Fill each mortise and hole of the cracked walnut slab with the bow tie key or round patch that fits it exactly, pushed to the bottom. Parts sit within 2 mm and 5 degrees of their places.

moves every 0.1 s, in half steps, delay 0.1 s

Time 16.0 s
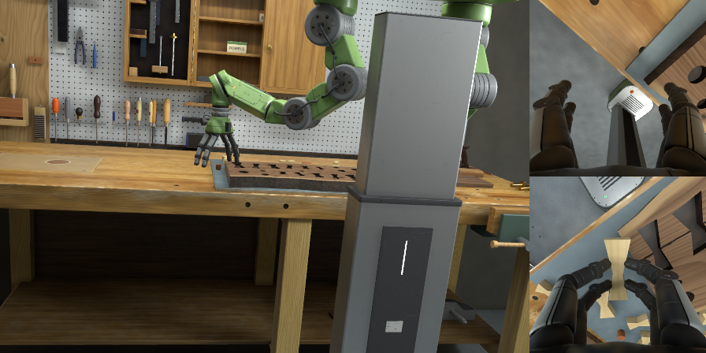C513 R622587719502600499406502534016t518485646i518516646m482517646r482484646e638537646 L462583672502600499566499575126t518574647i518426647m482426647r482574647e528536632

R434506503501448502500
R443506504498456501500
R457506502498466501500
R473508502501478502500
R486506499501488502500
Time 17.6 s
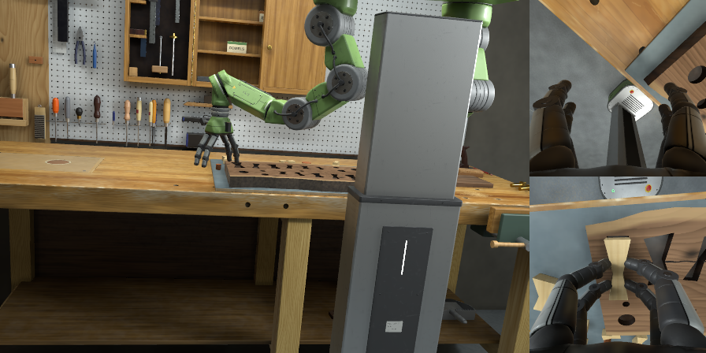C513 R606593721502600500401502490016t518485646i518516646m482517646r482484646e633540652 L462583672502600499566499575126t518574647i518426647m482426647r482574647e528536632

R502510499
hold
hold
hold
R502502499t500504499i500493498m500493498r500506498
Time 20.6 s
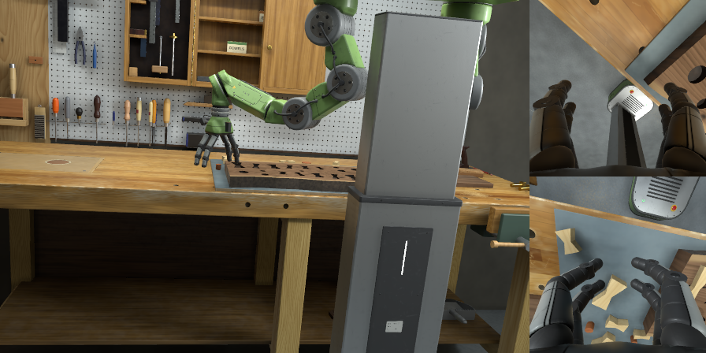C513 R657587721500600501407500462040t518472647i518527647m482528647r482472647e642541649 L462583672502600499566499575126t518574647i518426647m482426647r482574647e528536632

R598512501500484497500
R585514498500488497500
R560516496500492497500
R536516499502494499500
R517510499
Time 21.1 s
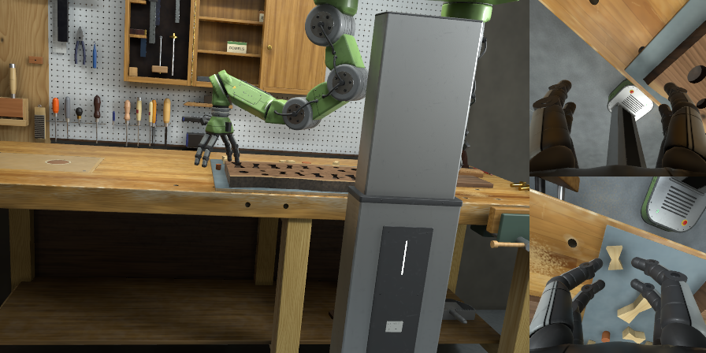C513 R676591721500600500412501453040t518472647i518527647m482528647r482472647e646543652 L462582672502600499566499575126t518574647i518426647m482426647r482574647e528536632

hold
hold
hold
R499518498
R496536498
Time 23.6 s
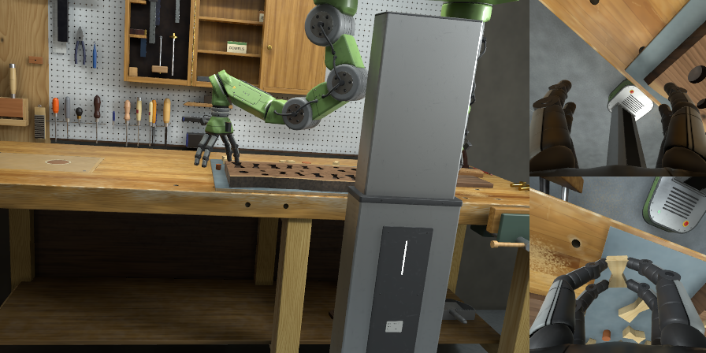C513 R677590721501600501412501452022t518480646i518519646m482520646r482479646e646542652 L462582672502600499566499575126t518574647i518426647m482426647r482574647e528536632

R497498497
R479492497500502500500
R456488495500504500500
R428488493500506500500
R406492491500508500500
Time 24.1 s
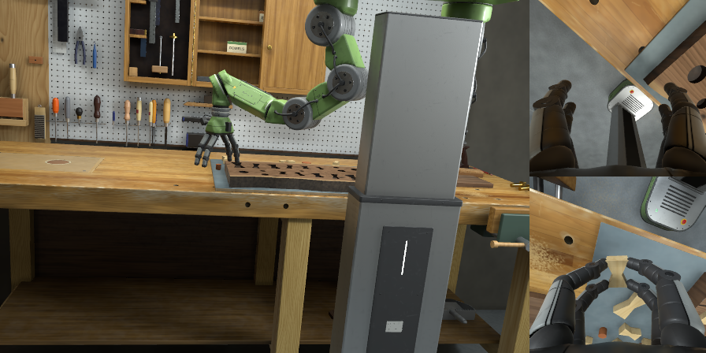C513 R668588721501600501411502455022t518480646i518519646m482520646r482479646e643542649 L462582672502600499566499575126t518574647i518426647m482426647r482574647e528536632

R389496490498510501500
R380498492498510501500
R376498493500510503500
R376500493500512503500
R376500493500512503500e487496503
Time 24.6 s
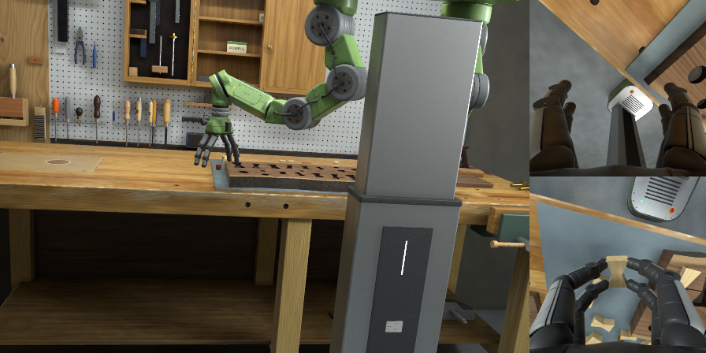C513 R635587719502600500407502464022t518480646i518519646m482520646r482479646e639539645 L462583672502600499566499575126t518574647i518426647m482426647r482574647e528536632

R377500492500510503500e485498513
R374500492500510503500
R373498490500512503500
R373498490500512503500
R372498491500510503500
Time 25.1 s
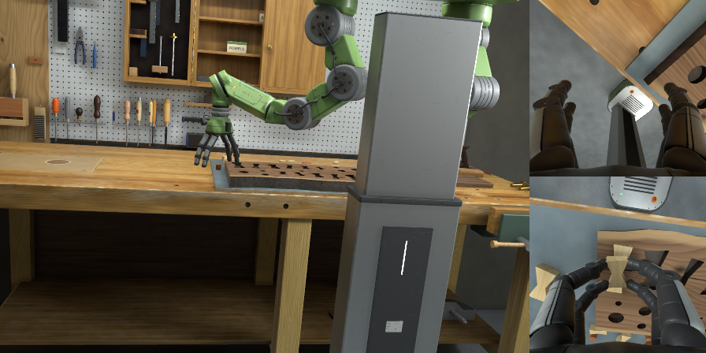C513 R604587718502600500404502473022t518480646i518519646m482520646r482479646e634538649 L462583672502600499566499575126t518574647i518426647m482426647r482574647e528536632

R373498493500510503500
R374498492500512503500
R376498493500512503500
R376498493503510503500
R374496492503510503500e425484535 Le500498500
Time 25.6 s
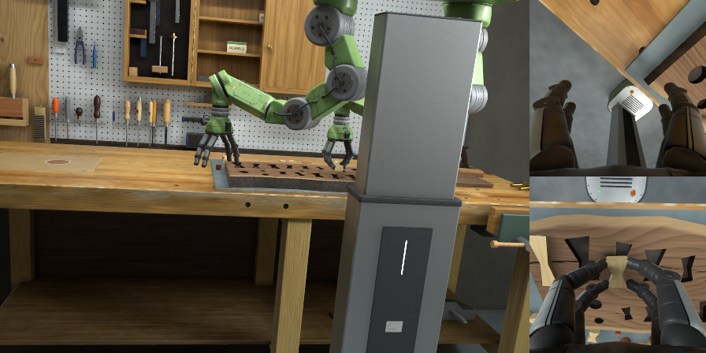C513 R566587716502600500401502484023t518480646i518519646m482520646r482479646e616532661 L462583672502600499566499575126t518574647i518426647m482426647r482574647e528536632

R374496492500512503500
R374498492500512503500
R379502493501510504500
R391504493501508504500
R410504493503508503500
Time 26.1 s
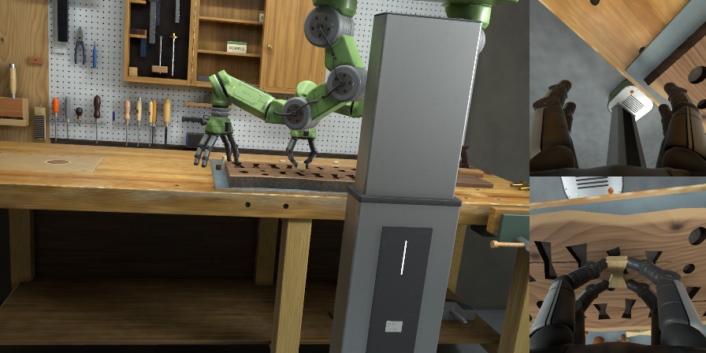C513 R533588714502600499400502493023t518480646i518519646m482520646r482479646e593523670 L462583672502600499566499575126t518574647i518426647m482426647r482574647e528536632

R435506495503506503500
R461506497500504503500
R483502499
hold
hold
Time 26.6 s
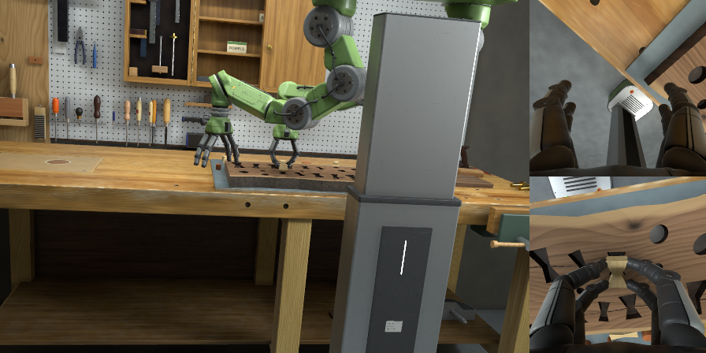C513 R522590714502600499400502497023t518480646i518519646m482520646r482479646e585518673 L462583672502600499566499575126t518574647i518426647m482426647r482574647e529536632

R504498499501500502500
hold
hold
R500506497e496490501
R500516494500498500500
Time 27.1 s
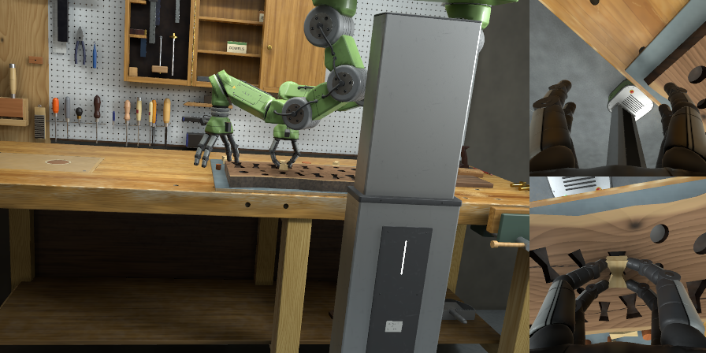C513 R522591714501600500400501497023t518480646i518519646m482520646r482479646e585517673 L462583672502600499566499575126t518574647i518426647m482426647r482574647e529536632

R502516496
R503514497
R503512497
R503512497
hold
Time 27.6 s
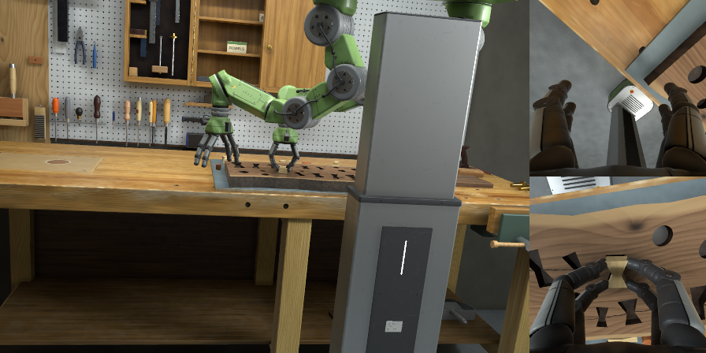C513 R522594714501600500400501496022t518480646i518518646m482519646r482479646e584517673 L462582672502600499566499575126t518574647i518426647m482426647r482574647e529535632

Rt501509497i499489497m499489497r499514496
hold
hold
R505500496
R505492496
R505490496
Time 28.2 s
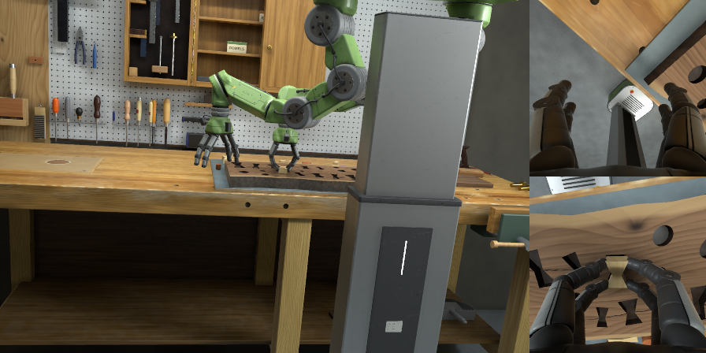C513 R522593714501600500400501496023t518480646i518519646m482520646r482479646e584517673 L462583672502600499566499575126t518574647i518426647m482426647r482574647e528535632

R503492497
Ri499488496m499487496
hold
hold
hold
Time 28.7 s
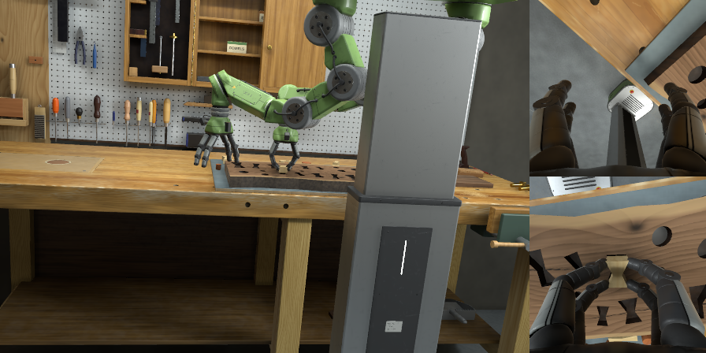C513 R522592713501600500400501496023t518481646i518519646m482520646r482479646e585517673 L462582672502600499566499575126t518574647i518426647m482426647r482574647e529535632

hold
R504498499
hold
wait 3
R503500500
R503506500
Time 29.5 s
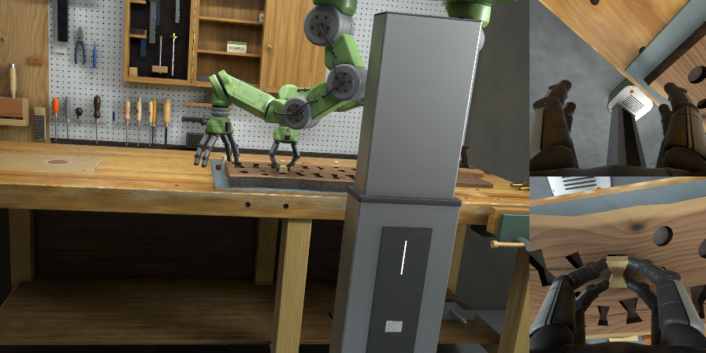C513 R523593713501600500400501496023t518481646i518519646m482520646r482479646e585517673 L462583672502600499566499575126t518574647i518426647m482426647r482574647e529535632

R502512499
R503512497
R503510497
hold
hold
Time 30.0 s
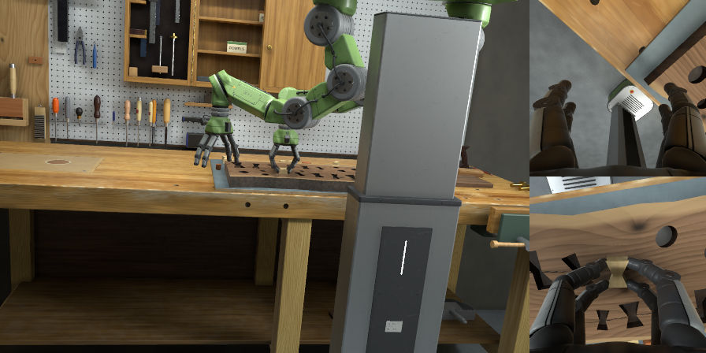C513 R523595714501600500400501496023t519481646i518519646m482520646r482479646e585518673 L462583672502600499566499575126t518574647i518426647m482426647r482574647e529535632

R503502500t500506498i499491497m499491497r499510496
Rt500502499i500497499m500497499r500504499
Rt500499500i500501500m500501500r500499500
Rt500499500m500501500r500499500
Rt500498500i500502500m500502500r500498500
Rt500498500i500503500m500503500r500498500
R503502497t500495500i500508500m500507500r500495500
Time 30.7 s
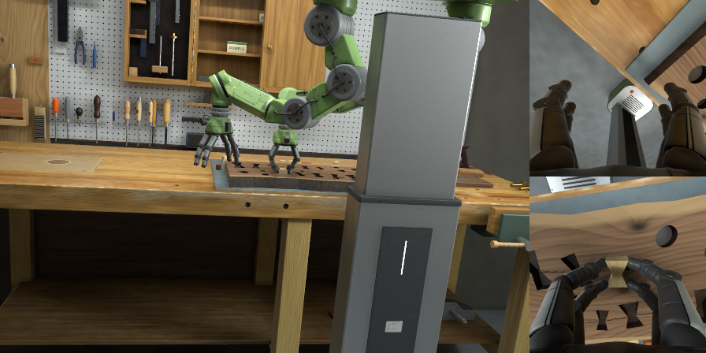C513 R523595714501600500400501496027t518478646i518520646m482522646r482477646e585518673 L462583672502600499566499575126t518574647i518426647m482426647r482574647e528535632

Ri500509500m500508500r500494500
Ri500509501m500508501r500493501
Rt500498500i500507501m500506501r500494501
R503494497r500495501
R503488497m500503501
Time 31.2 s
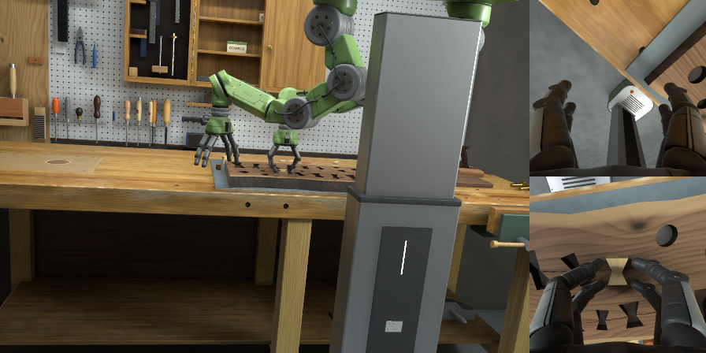C513 R523595714501600500400501496039t518473646i518528646m482528646r482472646e585518673 L462583672502600499566499575126t518574647i518426647m482426647r482574647e529535632

R502476499i500500501m500499500r500501500
R504470499500498500500i500498500
R513470502500496500500t500504499i500492498m500492498r500508498
R525474510500492500500t500500501i500497499m500498500r500502500
R546482523500482500500t500498500
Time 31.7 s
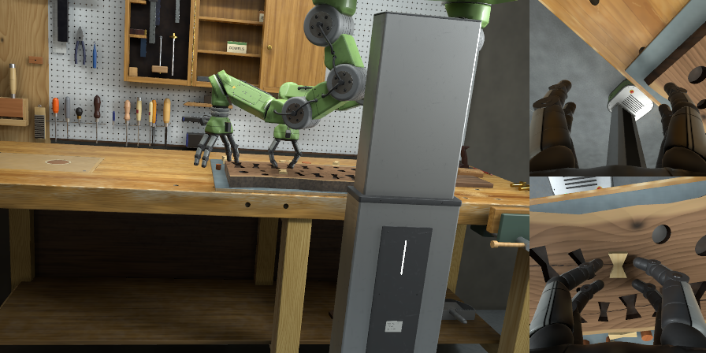C513 R524589715501600500400501494037t518474646i518527646m482527646r482473646e587517673 L462583672502600499566499575126t518574647i518426647m482426647r482574647e529535632

R569488538500474500500t500497501i500502501
R594492551500466500500
R610496561500460500500m500501500
R617498563500458497500
R616500564500458497500
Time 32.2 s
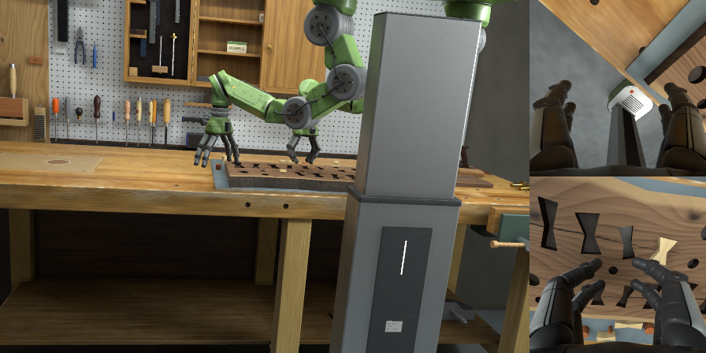C513 R547587728500600500407500464041t518471647i518528647m482528647r482472647e603524675 L462583672502600499566499575126t518574647i518426647m482426647r482574647e529535632

R616500564502458499500
R616500564502458499500
R613500564499458498500
R614500566499456498500
R615498567502456499500
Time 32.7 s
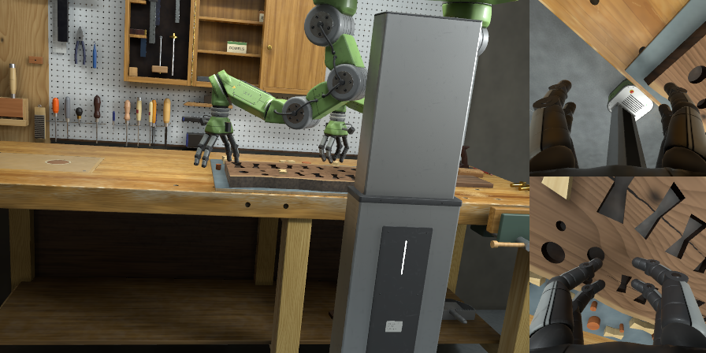C513 R579587746500600500428500431041t518471647i518528647m482528647r482472647e616527681 L462583672502600499566499575126t518574647i518426647m482426647r482574647e528535632

R615498567502458499500
R616498564502458499500
R614498563502456499500
R613502564503456500500
R611508563503458500500
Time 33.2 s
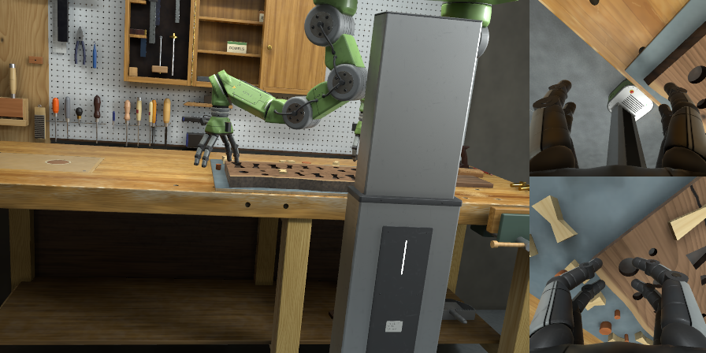C513 R610587765500600500462500407041t518471647i518528647m482528647r482472647e628526691 L462583672502600499566499575126t518574647i518426647m482426647r482574647e528535632

R601512553502464499500
R583514545502470499500
R559516532503478497500
R534516518503486497500
R515510505503492500500
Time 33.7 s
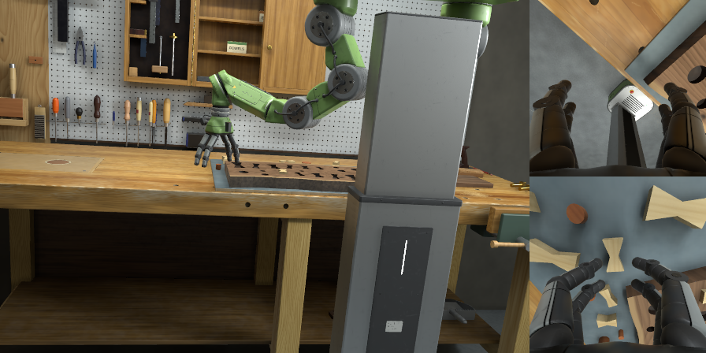C513 R632591778500600500490500401041t518471647i518528647m482528647r482472647e636522701 L462582672502600499566499575126t518574647i518426647m482426647r482574647e528535632

hold
hold
hold
hold
hold
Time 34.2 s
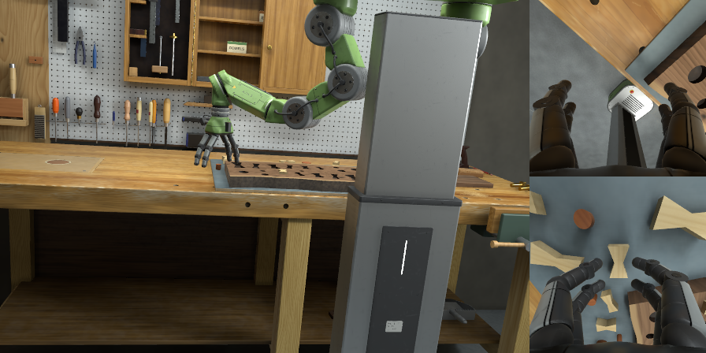C513 R633592779500600501492501400041t518471647i518528647m482528647r482472647e636523701 L462582672502600499566499575126t518574647i518426647m482426647r482574647e528535632

hold
R499500498
hold
R500498497
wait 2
R502518496500502500500
R500536494500504500500
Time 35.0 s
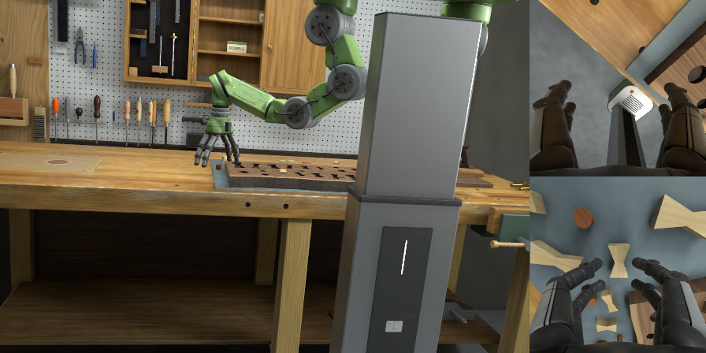C513 R633593779500600502492502400041t518471647i518528647m482528647r482472647e636523701 L462582672502600499566499575126t518574647i518426647m482426647r482574647e528535632

R499540496
R499532498t500503500i500497500m500497500r500502500
R500526497t500504499i500495499m500495499r500505499
R500516497t500502500i500498500m500498500r500502500
R500508497t500505500i500495500m500494500r500506500
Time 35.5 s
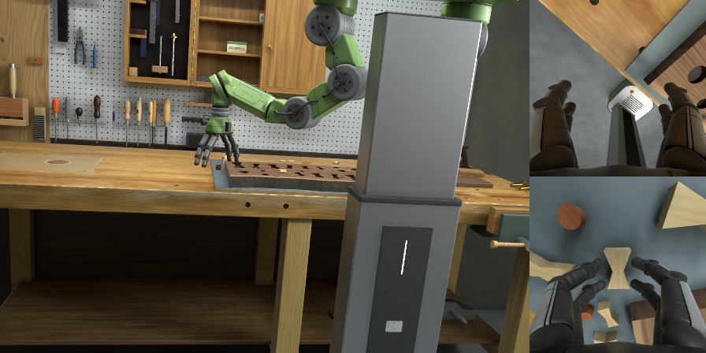C513 R633602778500600501490501400035t518474646i518525646m482525646r482475646e636524702 L462583672502600499566499575126t518574647i518426647m482426647r482574647e528535632

R502504496m500496500r500504500
Rt500505500i500495500m500496500r500504500
Rt500505500i500495500m500501500r500499500
Rt500505500i500495500m500501500
Rt500503499i500496499m500495499r500505499
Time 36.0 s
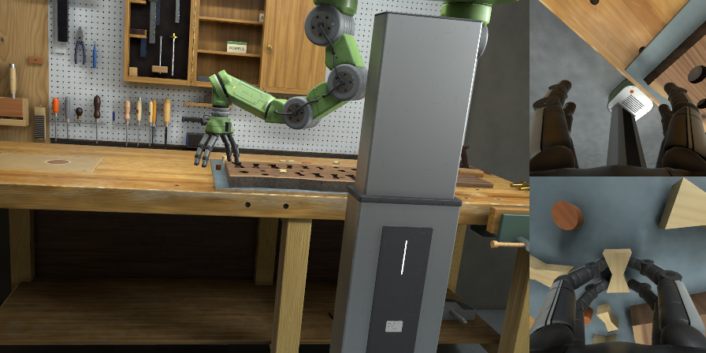C513 R633603778500600501490501400025t518480647i518521647m482523647r482477647e636524702 L462582672502600499566499575126t518574647i518426647m482426647r482574647e528535632

R500496497t500506497i500490496m500489497r500510497
R500488497t500503498i500493497m500493498r500507498
R500468497t500504498i500493497m500494498
R502452496t500506498i500492498m500493498r500508498
R502442499t500507498i500491498m500491498r500509498
R502444499t500508498i500490497m500490497r500511497
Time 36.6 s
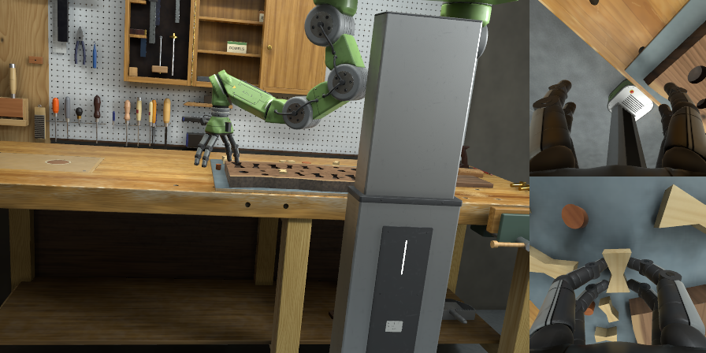C513 R633596778500600502490502401024t518480646i518520646m482521646r482479646e636524700 L462582672502600499566499575126t518574647i518426647m482426647r482574647e528535632

R502464496t500508497i500488495m500488496r500512496
Rt500508497i500487495r500512496
Rt500507498i500490497m500490497r500510497
Rt500506498i500492498m500492498r500508498
R497498497500502500500
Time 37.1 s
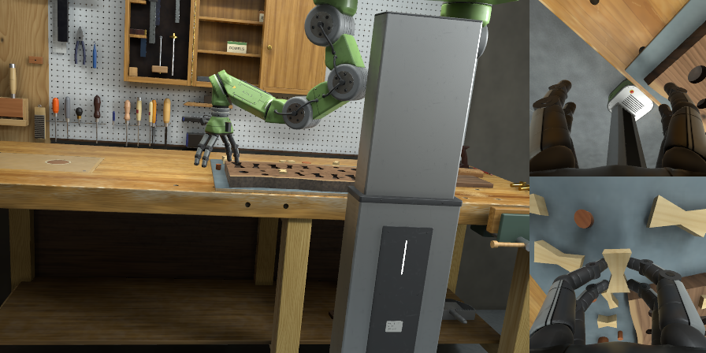C513 R633590778500600501490501401023t518481646i518519646m482521646r482479646e636523700 L462583672502600499566499575126t518574647i518426647m482426647r482574647e528535632

R484492485500508500500
R467486468500516500500
R446486452500526500500
R428490438500534500500t500507498i500489497m500490497r500510497
R415496428497540500500t500508497i500488496m500488496r500512496
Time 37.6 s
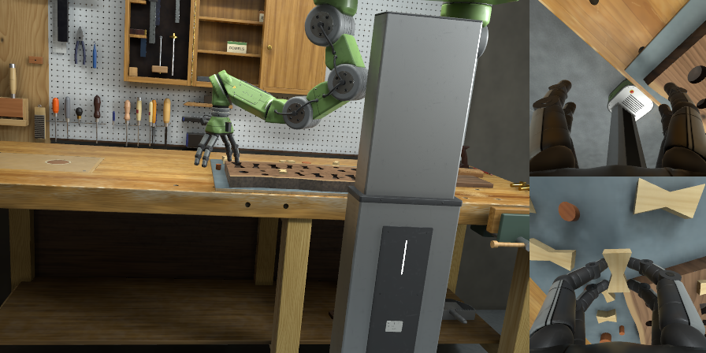C513 R626588772500600502478502402023t518481646i518520646m482521646r482479646e633526694 L462582672502600499566499575126t518574647i518426647m482426647r482574647e528535632

R405498423497544500500i500487495
R404500422498544501500
R406502420498546501500
R404500419498546501500i500488496
R403498420498546501500
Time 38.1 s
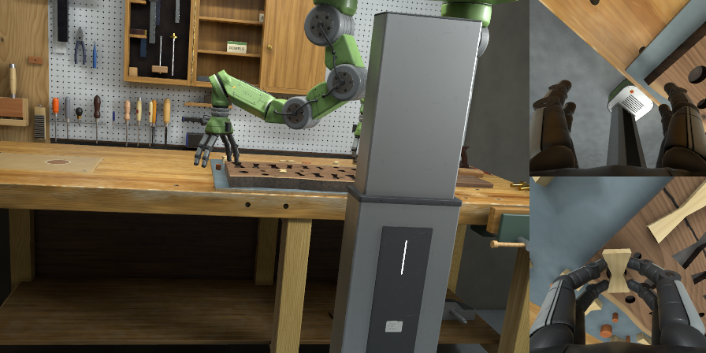C513 R598587749501600502438502422023t518480646i518519646m482521646r482479646e623530676 L462583672502600499566499575126t518574647i518426647m482426647r482574647e528535632

R404498422498546501500
R403500420498546501500
R403502417498546501500
R406504420498544501500
R416506430498540501500
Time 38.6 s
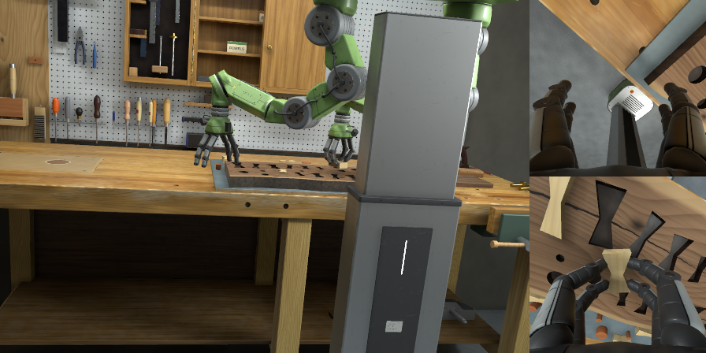C513 R573587730502600502413502451023t518480646i518519646m482521646r482479646e617529668 L462583672502600499566499575126t518574647i518426647m482426647r482574647e528535632

R431508441498534501500
R454510458498524501500
R472510474500514503500
R490504488500506503500t501507498i500490497m500490497r500510497
R499500496498502501500t501506499i500493498m500492498r500508498
